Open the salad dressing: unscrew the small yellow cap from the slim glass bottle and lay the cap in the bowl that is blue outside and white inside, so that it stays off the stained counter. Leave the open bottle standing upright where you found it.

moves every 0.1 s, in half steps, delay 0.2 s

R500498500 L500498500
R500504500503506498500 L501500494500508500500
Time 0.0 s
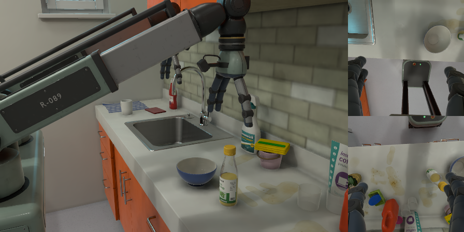C515 R532548424500600500461500592126t500425646i512574647m488574647e510497420 L496542543500600500540500408126t500575645i512426647m488426647e477492533

R499510498507516496500 L506500487500518500500
R497528499519534493500 L513504468500542500500
R496544500531556490500 L522508449500568500500
R493568507546580490500 L533514425500596500500
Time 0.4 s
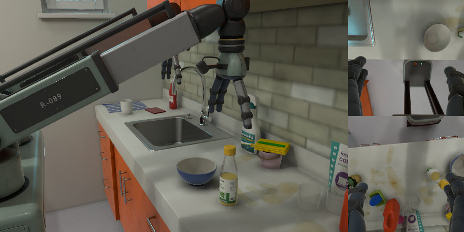C515 R532549424501600503466498594126t500425646i512574647m488574647e510498419 L496542542500600500534500406126t500575645i512426647m488426647e477492532

R490586514557596493500 L542518405500618500500
R488600522568604500500 L550522391500632500500
R485604526575606507500 L553526385500638500500
R485608528583602516500 L555528381500640500500
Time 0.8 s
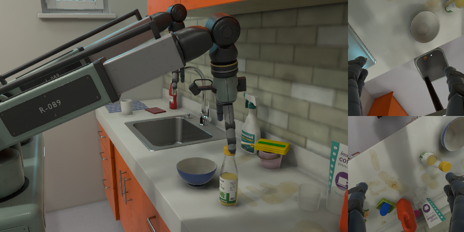C515 R531563427515594530518468593126t500425646i512574647m488574647e499514407 L504546527500600501468501405126t500575645i512426647m488426647e483495518

R486608530586598524500 L556530378498640501500
R486608535591590533500 L555530376498640501500
R487608536594584541500 L554532379497640499500
R489608540597574546500 L553532380499638498500
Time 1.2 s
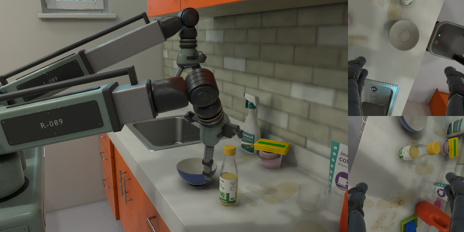C515 R530581433531575559566439543126t500425646i512574647m488574647e486539398 L515551507500600501408500460126t500575645i512426647m488426647e492499501

R492606540598566552500 L552534383499638498500
R495598541594554552500 L549536389500632500500
R497590537588544551500 L543538403500624500500
R501576535575532545500 L535536419498606501500
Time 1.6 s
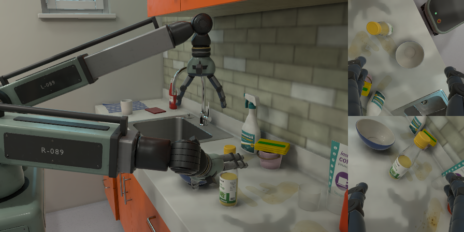C515 R529599441542545579587456478126t500425646i512574647m488574647e478566394 L525557486500600500408500539126t500575645i512426647m488426647e500504484

R503562531563522536500 L526536439497588499500
R504544526546514528500 L518530461497564499500
R504528518531508519500 L510524478499544498500
R503514512518504510500 L505516490500524500500
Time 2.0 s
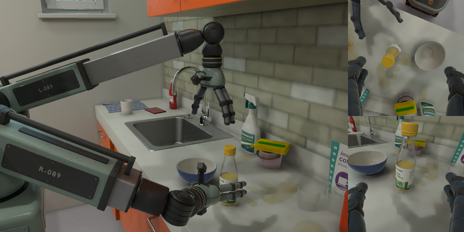C515 R529609446547524585588488454126t500425646i512574647m488574647e477582395 L530563474500600500440500580126t500575645i512426647m488426647e504508475

hold
R499500503
hold
hold
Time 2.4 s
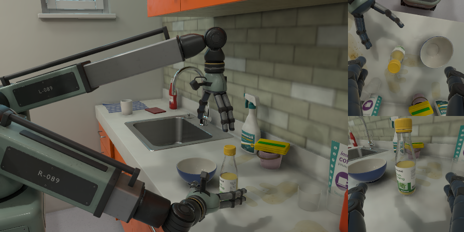C515 R530612447548517586587499451126t500425646i512574647m488574647e478590396 L531565471500600500452500588126t500575645i512426647m488426647e505511473

hold
L498498501
hold
R499496503 L499496503
L499496503
hold
L498498501
hold
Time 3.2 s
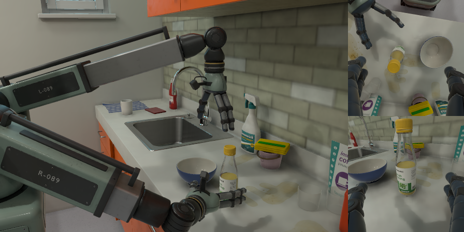C515 R530611448548517586587499451126t500425646i512574647m488574647e478590396 L531565472500600500452500588126t500575645i512426647m488426647e505511473

hold
R505500511t500506500i500493500m500493500
R512502523t500512500i500488500m500488500
R526506542t500512500i500489500m500489500
R536508558t500510499i500490499m500490499
R542510568t500507500i500489500m500489500
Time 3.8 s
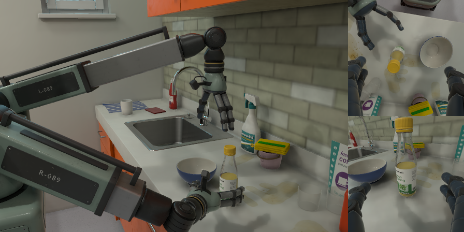C515 R531612450548517586587499451114t500433646i512565647m488565647e479590397 L531565471500600500452500588126t500575645i512426647m488426647e505511473

R542510571501500502500t500505500i500490500m500490500
R535510563t500505500i500495500m500495500
R528508553t500506500i500497500m500497500
R520506539500500500500t500500501i500497500m500497500
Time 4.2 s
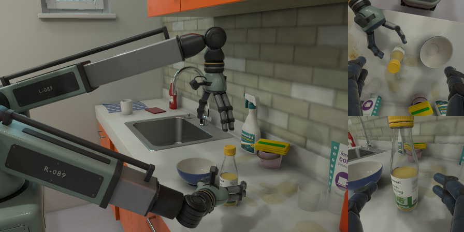C515 R539614462548517586587499451092t500443646i512552647m488552647e487593408 L531565472500600500452500588126t500575645i512426647m488426647e505511473

R514504527t500511501i500487500m500487500
Rt500503500i500499500m500499500
Rt500511499i500494500m500494500
Rt500498499i500506500m500506500
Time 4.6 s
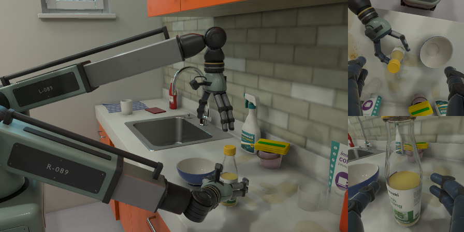C515 R542615467548517586587499452080t500449647i512546647m488546647e490594412 L531565472500600500452500588126t500575645i512426647m488426647e505511473

Rt500497499
hold
hold
Rt500513500i500489500m500489500 L500498500500508500500t500488500i500512500m500512500
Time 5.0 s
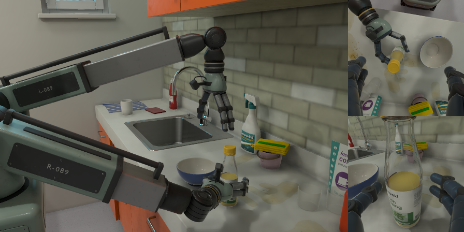C515 R542615468548517586587499451084t500449646i512550647m488550647e490594412 L531565472500600500452500588126t500575645i512426647m488426647e505511473

Rt500514500 L500498500500518500500
Ri500489500m500489500 L498498501500538500500t500489500i500511500m500511500
Rt500506500i500488500m500488500 L498498501500554500500t500493499i500510499m500510499
Rt500511500i500488500m500488500 L499498503500570500500t500494500i500511500m500511500
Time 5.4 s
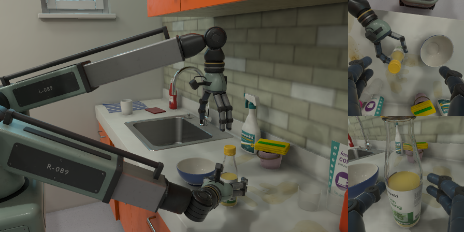C515 R542615468548517586587499451062t500461645i512540647m488540647e490594412 L531565471500600500460500592109t500563646i512438647m488438647e505511473

Rt500499500i500497500m500497500 L501498502499578498500t500494500i500511500m500511500
Rt500506499i500498499m500498499 L501498502500584500500t500493500i500511500m500511500
Rt500519495i500489497m500489497 L500498500500586500500t500493500i500505500m500505500
Rt500531490i500479494m500479494 L500498500500586500500t500492500i500505500m500505500
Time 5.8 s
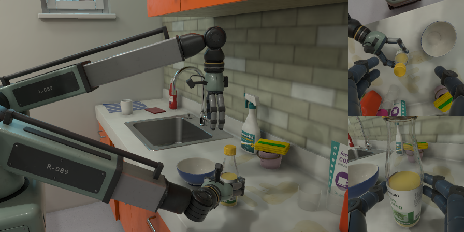C515 R542615468548517586587499451054t500462646i512534647m488534647e490594412 L530565471500600500503500600089t500556646i512450647m488450647e505511473

Rt500531490i500478494m500478494 L499498498500586500500t500492500
R500488500t500534489i500474493m500474493 L498498501500586500500t500496500i500507500m500507500
R497480502 L500500500500586500500t500499500i500501500m500501500
R482476504 L507510500500586500500i500502500m500502500
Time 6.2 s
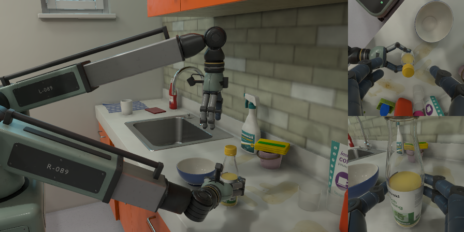C515 R542615468548517586587499451050t500466645i512532646m488533646e490594412 L530565470500600500546500589077t500548646i512454647m488454647e505511473

R464480511 L517522497500586500500t500488499i500508499m500508499
R458488512 L525546494500582500500t500498500i500498500m500498500
R461496510 L531566493500574500500i500497500m500497500
R475500506 L525576494500558500500
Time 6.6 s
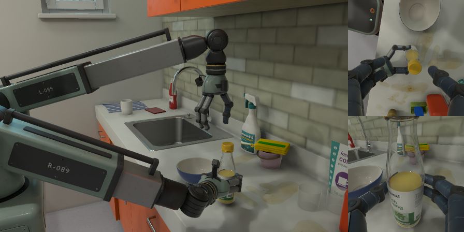C515 R538612469548517586587499451050t500466645i512533646m488533646e486591413 L531569470499600500587500550064t500542645i512460646m488460646e507514472

L515572498499540498500
L504556500
L501538502499508498500
L498520501500502500500
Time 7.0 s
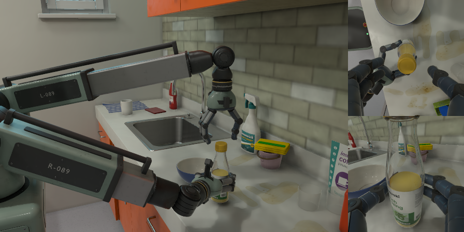C515 R535612470548517586587499451050t500466645i512533646m488533646e483591413 L534581469500600500597500524073t500546646i512455647m488455647e510525472

hold
hold
hold
hold
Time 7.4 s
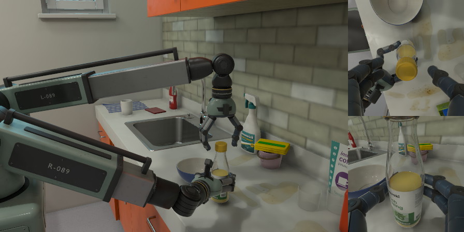C515 R535612470548517586587499451050t500466645i512533646m488533646e483591413 L534584469499600500597501523073t500546646i512455647m488455647e510527472

L501498497t500489500i500512500m500512500
L501496494
L501496494t500489500i500512500m500512500
Lt500488500i500512500m500512500
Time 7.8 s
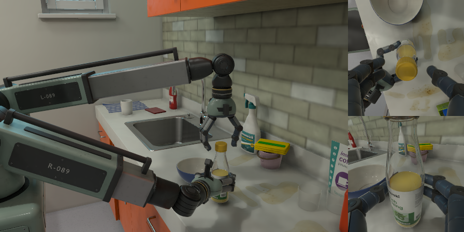C515 R535612470548517586587499451050t500466645i512533646m488533646e483591413 L535584469499600500597501523059t500539646i512463647m488463647e510527471

L499498498t500488500i500512500m500512500
Lt500487500i500512500m500512500
Lt500487500i500512500m500512500
Lt500498499i500502500
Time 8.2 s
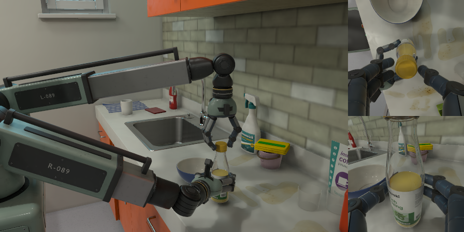C515 R535612470548517586587499451050t500466645i512533646m488533646e483591413 L535584468500600500597500523033t500526646i512476647m488476647e511527471

L498498501500492500500t500487495i500510496m500507497
L498500501500484500500t500475488i500519492m500515493
L498500501500472500500t500473488i500519493m500516493
L498498501500466500500t500475489m500515494
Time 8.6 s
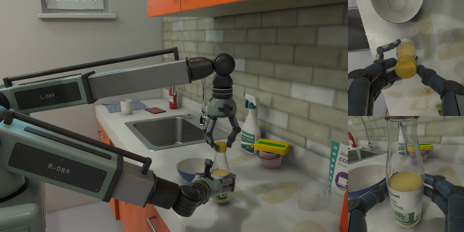C515 R535612470548517586587499451050t500466645i512533646m488533646e483591413 L535584468499600500597501525029t500525646i512477647m488480647e511527471

L498498501500458500500t500473488i500521492m500518493
L498496501500454500500t500471486i500523491m500521491
L498496501500448500500t500470485i500524490m500523490
Rt500532489i500473492m500472492 L499496503500442500500
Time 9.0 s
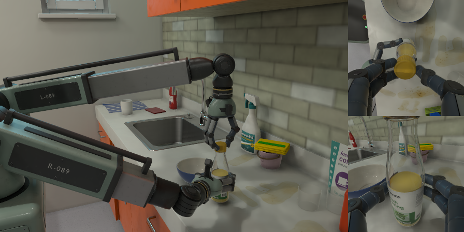C515 R535612470547517586588499452050t500466645i512533646m488533647e483591413 L535584468499600500590501544027t500523645i512478646m488479646e511527471

L499496503500432500500
L498498504500420500500
R500498500 L498498504500406500500
L497496502500390500500
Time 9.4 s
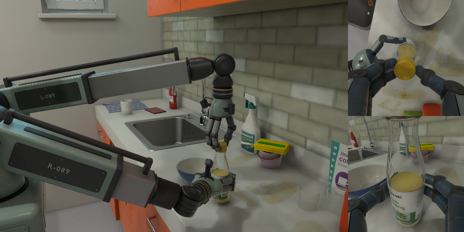C515 R535612470546517587588499453050t500467645i512534647m488534647e484591413 L536584468499600500571501571027t500522645i512478646m488478646e511527471

L498496501500376500500
L498496501500364500500
L498496501500358500500
L498496501500356500500
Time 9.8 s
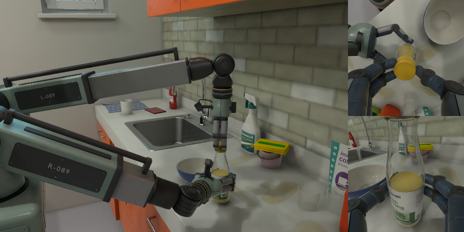C515 R535612470548517586588499452050t500467645i512533647m488534647e483591413 L537584469500600499503501600027t500522645i512478646m488478646e511527472

L498496501500356500500
L498496501500356500500
L498496501500356500500
L498496501500356500500
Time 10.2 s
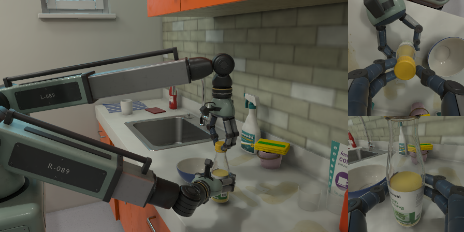C515 R535612470548517586587499452050t500467645i512533647m488534647e483591413 L537584471500600499427501568027t500522645i512478646m488478646e510527472

L499496498500356500500
L499496498500356500500
L499496498500356500500
L498496501500356500500
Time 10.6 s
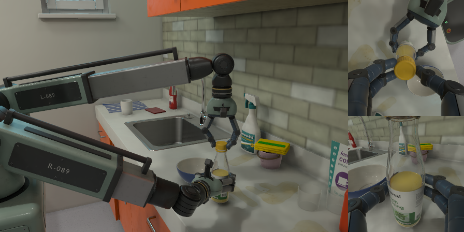C515 R535612470548517586587500452050t500467645i512533647m488534647e483591413 L536584472501600500400501491027t500522645i512478646m488479646e510527471

L498496501498356501500
L498496501498356501500
L498496501498356501500
L498496501500356500500
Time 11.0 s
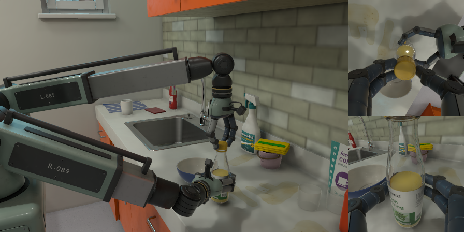C515 R535612470548517586587499452050t500467645i512533647m488534647e483591413 L535584472501600500441501419027t500522645i512478646m488479646e510527471

L500496500500356500500
L500496500500356500500
L500496500500356500500
L498496501500360500500
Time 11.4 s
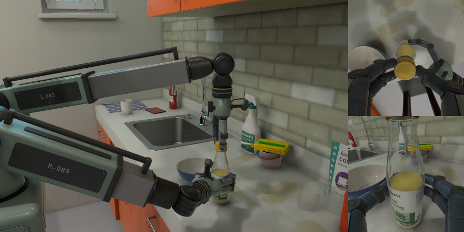C515 R535612470548517586587499452050t500467645i512533647m488534647e483591413 L534583471500600501522501402027t500522645i512478646m488479646e510527471

L498494501499372498500
L498490501499390498500
L498482501500418500500
L497476499500444500500
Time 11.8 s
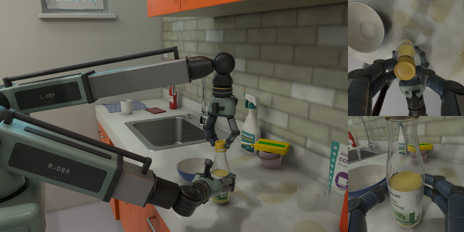C515 R535613470548517586587499451050t500467645i512533647m488534647e483591413 L534583470500600501583500445027t500522645i512478646m488479646e510526471

L497472499500470500500
L497472499500486500500
L498480501t500471487
hold
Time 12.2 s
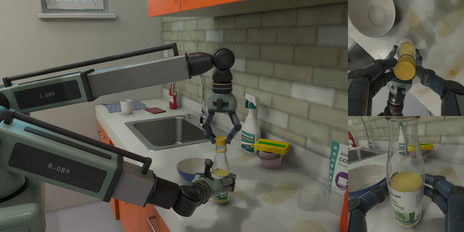C515 R535613470548517586587499451050t500467645i512533647m488534647e483591413 L534579469500600500594500467027t500522645i512478646m488479646e510524471

hold
hold
R502496499 L492498517
R506494499 L483498537500498500500
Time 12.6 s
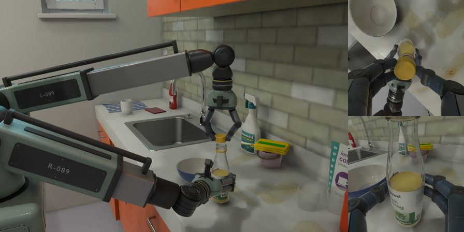C515 R535613470548517586587499451050t500467645i512533647m488534647e483591413 L534578469500600501595500468027t500522645i512478646m488479646e510522471

R512492497 L468508569500494500500
R518492496498500501500 L456520596500490500500
R523492495 L447544615500488500500
R527494495497500499500 L445566619500488500500
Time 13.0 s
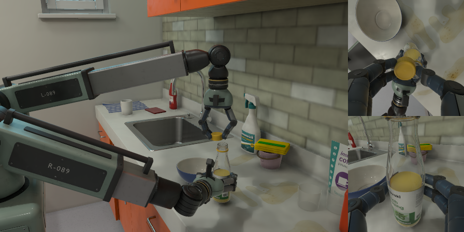C515 R537612469548518586587499452050t500467645i512533647m488534647e485591413 L530579479500600500596500471027t500522645i512478646m488479646e506523480

R523502495497500499500 L448590610500488500500
R517508497 L456606596500486500500
R509512499 L466610571500486500500
R504510500 L476604548500488500500
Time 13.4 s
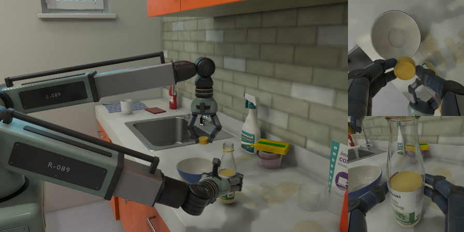C515 R541613468548519586587499452050t500467645i512533647m488534647e489591413 L521593498500600500598500478027t500522645i512478646m488479646e498535496

R500508500 L485580526500492500500
L491556512502494499500
L498528504
R500498500 L498510501
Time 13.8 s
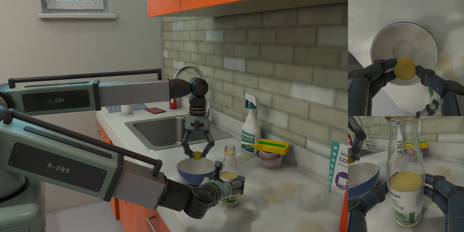C515 R541615468548519586587499452050t500467645i512533647m488534647e490593413 L518609504500600500599500484027t500522645i512478646m488479646e495548501

hold
hold
hold
hold
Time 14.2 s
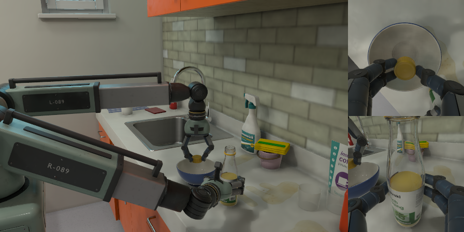C515 R542615468548519586587499452050t500467645i512533647m488534647e490593413 L518610504500600500599500484027t500522645i512478646m488479646e494549501

hold
L499498498
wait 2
R498498501t500516496i500486497m500485497 L497514499
Rt500499500i500499500m500499500 L497532499
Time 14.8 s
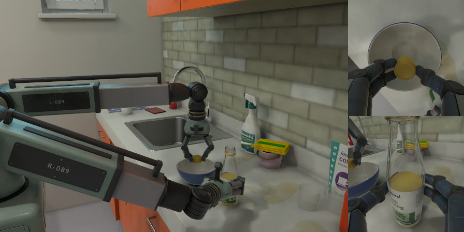C515 R542615468548519586587499451050t500467645i512533647m488534647e490593413 L518610504500600500599500484027t500522645i512478646m488479646e494549501

Rt500498500i500502500m500502500 L497556499
Rt500497500i500504500m500504500 L499570498
Rt500491500i500511500m500511500 L499572498
Rt500476500i500523500m500523499 L499562498
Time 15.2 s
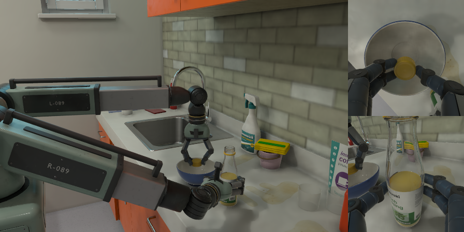C515 R541615468548519586587499451053t500464645i512534647m488535647e490593413 L518615504500600500599500484027t500522645i512478646m488479646e494553501

Rt500477500i500522500m500521499 L498546501
Rt500485500i500515499m500514499 L498530501
Li500525490
Ri500501500
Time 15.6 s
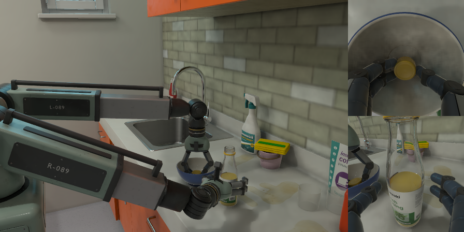C515 R541615468548519586587499452091t500445646i512553647m488553647e490593413 L518626504500600500599500484027t500522645i512478646m488479646e494563500

L500500500
hold
hold
hold
Lt500485495i500513496m500512496
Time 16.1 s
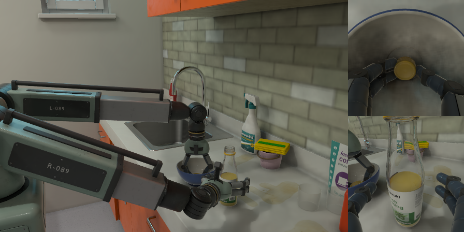C515 R541615468548519586587499451101t500440645i512558647m488558646e490593413 L518628504500600500599500484027t500522645i512478646m488479646e494565500

Lt500499500i500501500m500501500
Lt500502500i500498500m500498500
Lt500504500i500496500m500496500
Lt500509500i500491500m500490500
Lt500510500i500490500m500489500
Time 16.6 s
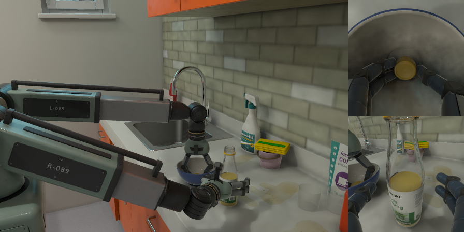C515 R541615468548519586587499451101t500440645i512558647m488558646e490593413 L518628504500600500599500484033t500526645i512475646m488476646e494565500

Lt500507500i500494500m500493500
Lt500503500
hold
Lt500502500
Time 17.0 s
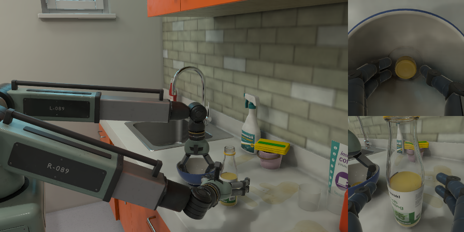C515 R541615468548519586587499452101t500440645i512558647m488558646e490593413 L518628504500600500599500484048t500532645i512467646m488467646e494565501

R495498492 L500492500t500503500
R489496479 L500480500
R477492455 L500454500t500503501
R461484430 L500422500t500500501
R451472410 L498394501t500499500
R446458402 L498376501
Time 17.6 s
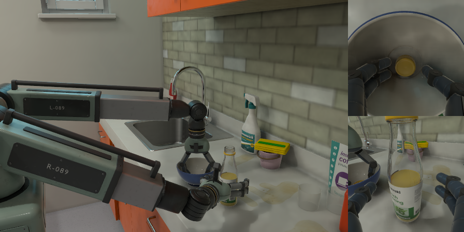C515 R539614464548519586587499451101t500440645i512558647m488558646e486592407 L518624504500600500599500484051t500535645i512467646m488467646e494559500

R452452412 L498378501
R462454432 L498396501
R476466458 L498426501
hold
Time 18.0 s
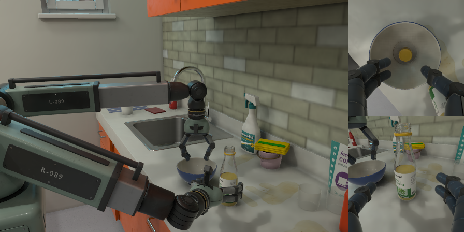C515 R531609450548519586587499451101t500440645i512558647m488558646e479587398 L518606504500600501599500484050t500534645i512467646m488467646e494546501

R496492493 L501484502
hold
hold
hold
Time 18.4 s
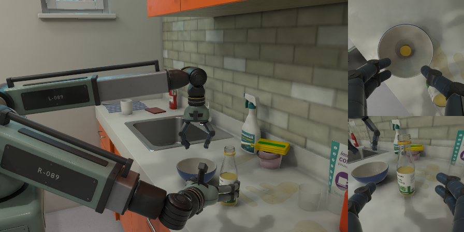C515 R528605444548519586587499451101t500440645i512558647m488558646e476583393 L518597504500600501599500484049t500534645i512467646m488467646e494539501

hold
hold
hold
hold
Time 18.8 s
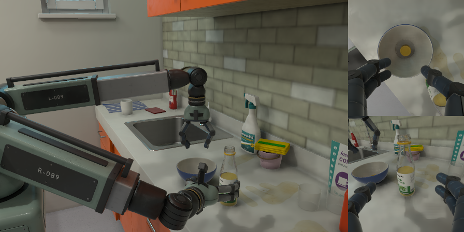C515 R528605444548519586587499451101t500440645i512558647m488558646e476583393 L518597504500600500599500484049t500534645i512467646m488467646e494538501

hold
hold
hold
hold
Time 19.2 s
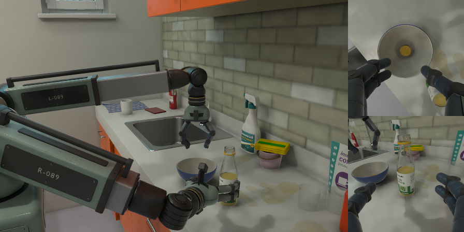C515 R528605444548519586587499451101t500440645i512558647m488558646e476583393 L518597504500600500599500484049t500534645i512467646m488467646e494539501

done
